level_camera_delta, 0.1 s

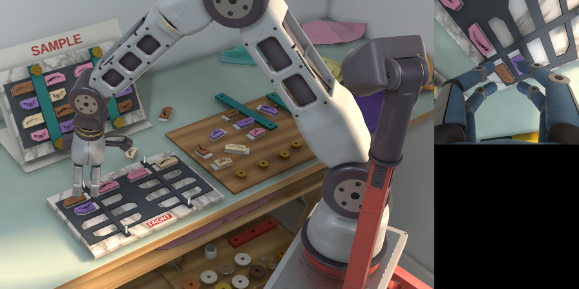R -239 974 1175, -12 99 9, 12 10 -99, 31, tips 18 -24 147, 18 24 147, -18 24 147, -18 -24 147. Base. Camera 1051, 3 59 81, 100 -5 0

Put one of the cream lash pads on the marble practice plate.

R518492552498550500500t500500500i500500500m500500500r500500500 B500500500
